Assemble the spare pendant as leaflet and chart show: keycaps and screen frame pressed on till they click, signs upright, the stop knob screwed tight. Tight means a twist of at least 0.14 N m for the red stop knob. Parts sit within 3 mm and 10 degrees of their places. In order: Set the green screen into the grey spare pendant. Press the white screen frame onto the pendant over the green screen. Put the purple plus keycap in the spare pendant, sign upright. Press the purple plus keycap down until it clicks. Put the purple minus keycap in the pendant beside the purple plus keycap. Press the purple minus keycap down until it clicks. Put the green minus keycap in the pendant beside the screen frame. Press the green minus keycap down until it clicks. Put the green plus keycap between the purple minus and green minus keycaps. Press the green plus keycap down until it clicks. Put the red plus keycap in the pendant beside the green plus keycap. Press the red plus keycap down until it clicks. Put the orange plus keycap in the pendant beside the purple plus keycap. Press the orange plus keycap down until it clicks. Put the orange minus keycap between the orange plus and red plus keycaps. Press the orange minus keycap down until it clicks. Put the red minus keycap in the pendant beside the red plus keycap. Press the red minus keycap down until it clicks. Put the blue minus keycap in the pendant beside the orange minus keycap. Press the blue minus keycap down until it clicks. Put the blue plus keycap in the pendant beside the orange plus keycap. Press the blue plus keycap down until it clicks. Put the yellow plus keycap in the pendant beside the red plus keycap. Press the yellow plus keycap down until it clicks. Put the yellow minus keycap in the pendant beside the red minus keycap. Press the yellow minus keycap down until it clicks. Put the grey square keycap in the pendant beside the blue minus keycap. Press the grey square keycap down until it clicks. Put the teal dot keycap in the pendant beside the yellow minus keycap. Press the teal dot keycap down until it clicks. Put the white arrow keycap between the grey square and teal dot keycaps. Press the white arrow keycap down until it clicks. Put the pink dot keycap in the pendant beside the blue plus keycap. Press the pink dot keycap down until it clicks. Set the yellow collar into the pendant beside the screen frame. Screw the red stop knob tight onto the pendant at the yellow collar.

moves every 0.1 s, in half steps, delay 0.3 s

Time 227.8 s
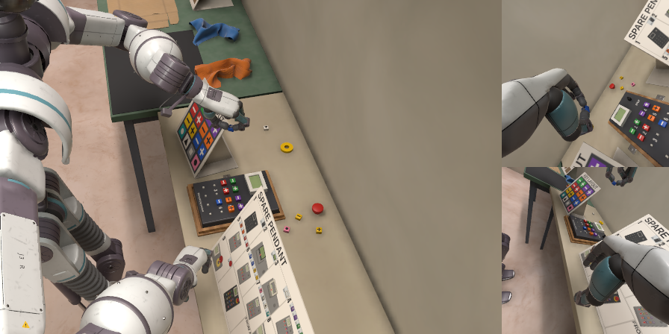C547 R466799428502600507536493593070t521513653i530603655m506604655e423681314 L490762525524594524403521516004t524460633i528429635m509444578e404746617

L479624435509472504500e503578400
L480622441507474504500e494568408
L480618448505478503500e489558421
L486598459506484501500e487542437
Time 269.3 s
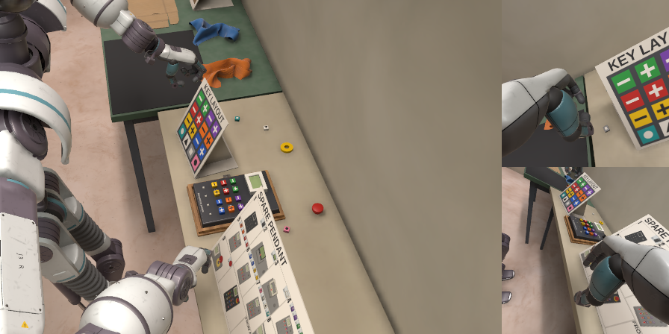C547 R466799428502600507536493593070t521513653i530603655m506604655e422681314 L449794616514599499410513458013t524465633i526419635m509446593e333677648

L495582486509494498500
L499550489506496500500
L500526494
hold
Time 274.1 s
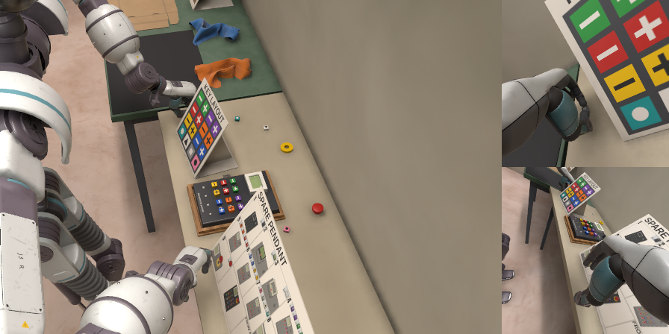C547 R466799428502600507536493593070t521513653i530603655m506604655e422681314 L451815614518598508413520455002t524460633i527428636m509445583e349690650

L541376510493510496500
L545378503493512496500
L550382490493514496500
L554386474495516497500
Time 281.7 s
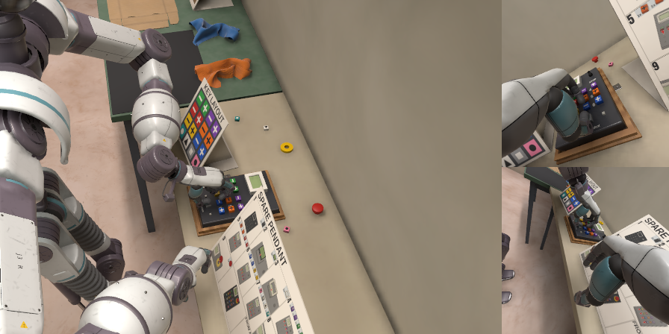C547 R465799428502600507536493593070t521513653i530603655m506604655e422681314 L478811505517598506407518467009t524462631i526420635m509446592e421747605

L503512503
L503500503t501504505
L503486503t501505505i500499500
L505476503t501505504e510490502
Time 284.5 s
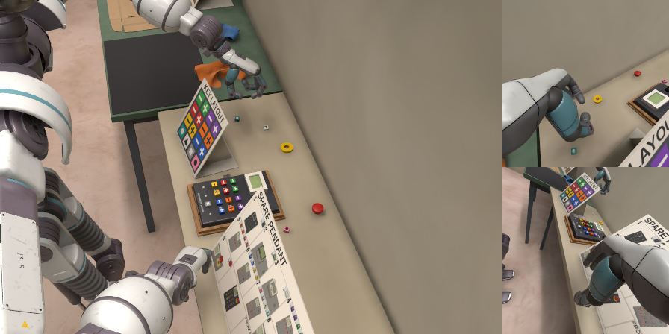C547 R466799428502600507536493593070t521513653i530603655m506604655e423681314 L500784595507593465400507498012t524465634i526419635m509446592e370694650

L474576547500504494500
L477572535502504492500e487534493
L479572528502502492500e488542491
L482570522502502492500e484550488
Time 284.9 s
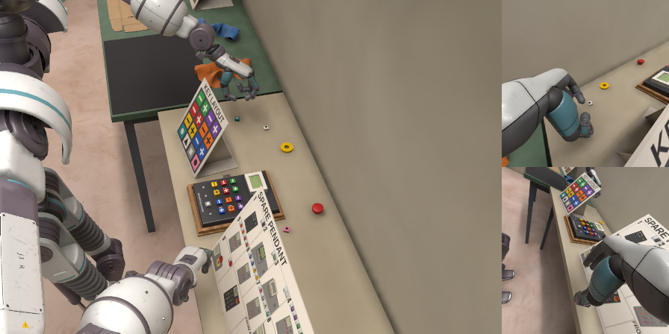C547 R466799428502600507536493593070t521513653i530603655m506604655e422681314 L495800608509593463401511503012t524465634i526419635m509446592e367699649

L481568518504500493500
L489546510
L495524503
hold
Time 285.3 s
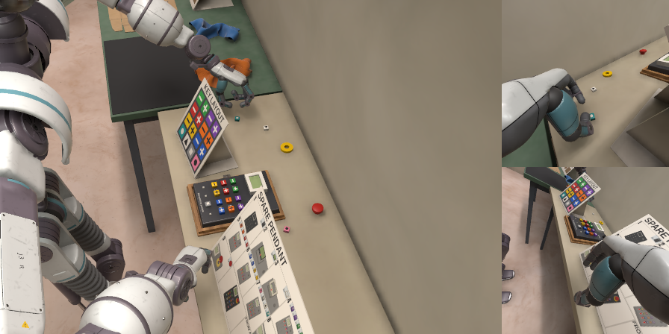C547 R466799428502600507536493593070t521513653i530603655m506604655e423681314 L491815614513592464401516505012t524465634i526419635m509446592e364709646

hold
hold
hold
hold
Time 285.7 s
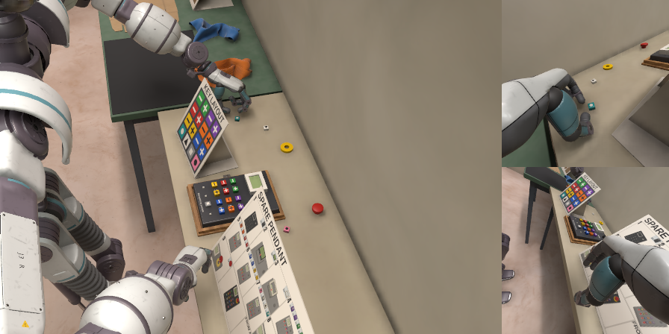C547 R466799428502600507536493593070t521513653i530603655m506604655e423681314 L490819615515593465402517505012t524465634i526419635m509446592e364711646

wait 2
L512504484499502498500
L522508469499504498500
L518512471
L509508490
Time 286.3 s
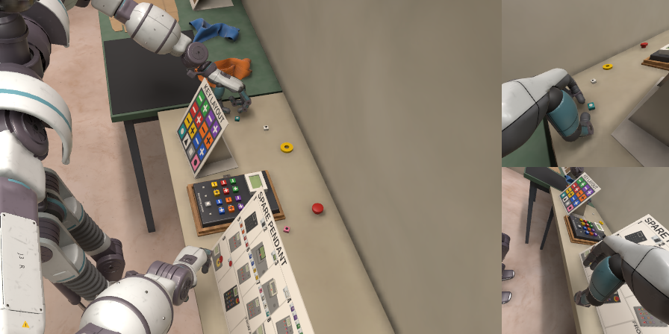C547 R466799428502600507536493593070t521513653i530603655m506604655e423681314 L490819615514593465402517505012t524465634i526419635m509446592e364711646

L500506500
L500506500
L500506502
L500508500
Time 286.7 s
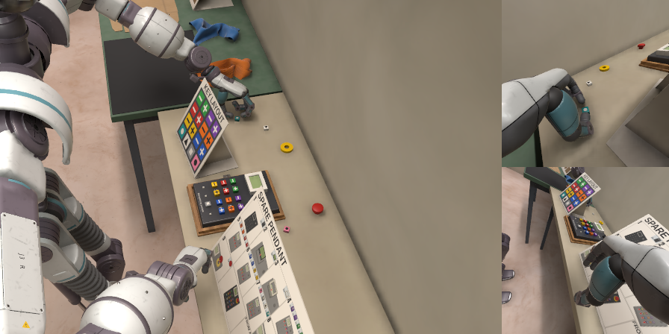C547 R466799428502600507536493593070t521513653i530603655m506604655e423681314 L493821610515592464402518507012t524465634i526419635m509446592e366714645

hold
hold
hold
Lt500498500i500503500
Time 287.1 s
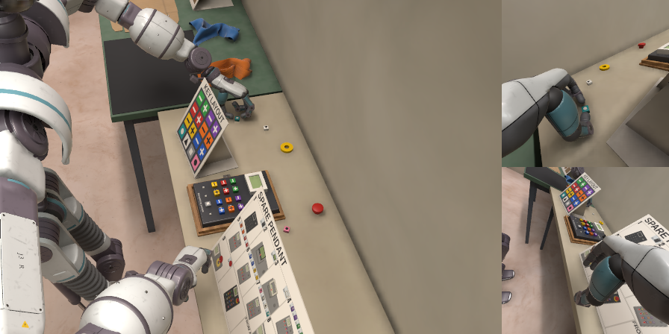C547 R466799428502600507536493593070t521513653i530603655m506604655e423681314 L493822611515592464402518507012t524465633i526419635m509446592e366715644

Lt500496500i500505500
hold
Lt500497500i501505500
Li501505500
L500502500i501505500
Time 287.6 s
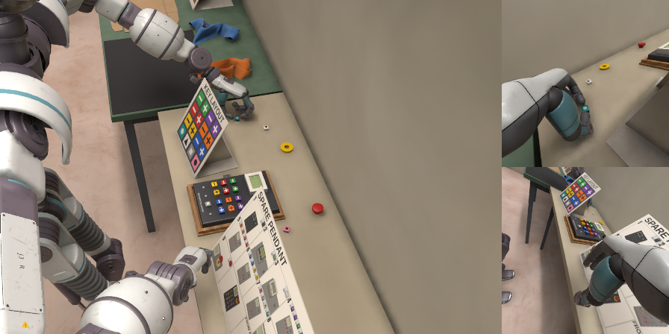C547 R466799428502600507536493593070t521513653i530603655m506604655e423681314 L493822611515592464402518507008t524462633i526422635m509446592e366715644

Lt500497500i500505500
Lt500500499i500501499
Lt500498498i500502498m500500498
Lm500500497
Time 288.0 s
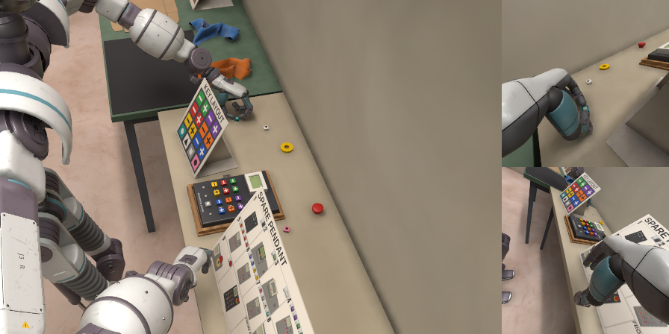C547 R466799428502600507536493593070t521513653i530603655m506604655e423681314 L493822610515592464402518507003t524460633i527427635m509446592e366715644

Lt500496499i500504499m500500496
Lm500500497
Lm500500498
L500496500i501504499m500500498
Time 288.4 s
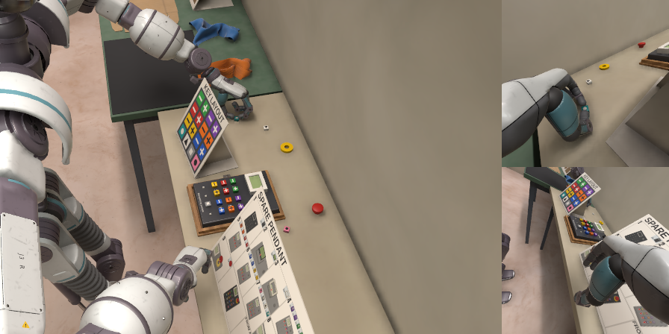C547 R466799428502600507536493593070t521513653i530603655m506604655e423681314 L493822610515592464402518507003t524460632i527427635m509446590e366715644

L500488500
L502480499t501494498i501505498m500500497
L501468496t501493498i501506498m500500496
L503436486500504500500t501494498i500505498
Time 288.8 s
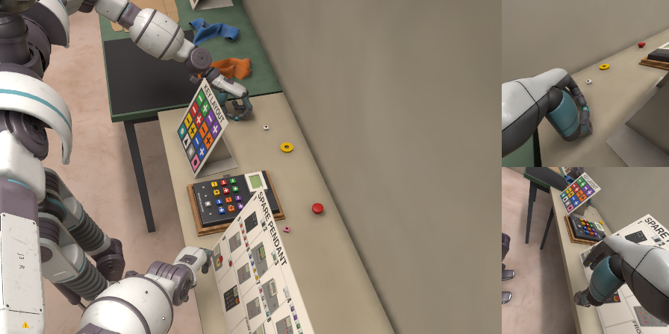C547 R466799428502600507536493593070t521513653i530603655m506604655e423681314 L493821610515592464402518507003t524460633i527428636m509446587e366714644

L506404475500506498500m500500496
L510384461502508499500i501505497m500500497
L508380451502508499500t501493497i501506497m500499497
L509378440502508499500t502492496i502507496m500499498
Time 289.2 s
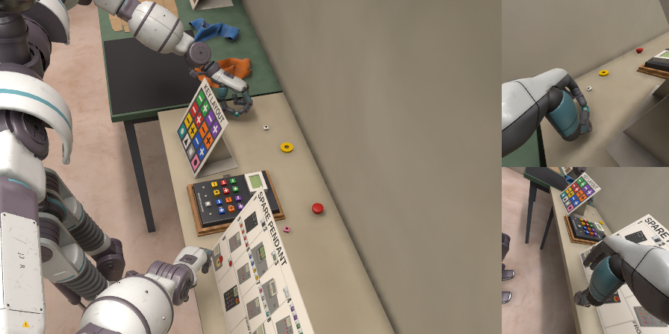C547 R466799428502600507536493593070t521513653i530603655m506604655e423681314 L494809608515592464402519509003t524460634i527428636m509446583e366706647

L505384431500508498500t502491496i502508496m500499498
L504392420500508498500t502490496i502509496
L502400412500504498500t502489495i501510495
L500412401501502496500
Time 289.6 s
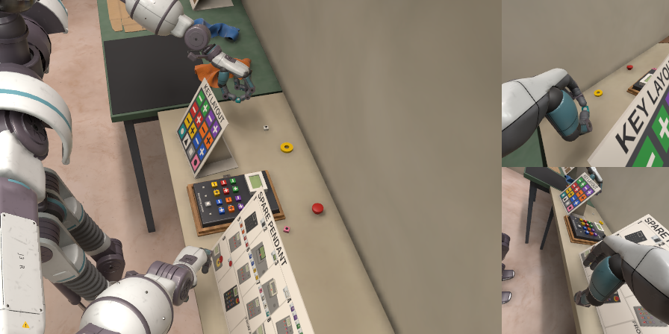C547 R466799428502600507536493593070t521513653i530603655m506604655e423681314 L495788598515593466403520513003t524460633i527428636m509445580e365695650

L496426392499498496500
L490446382499494498500
L485462379499492498500
L480482375499490496500
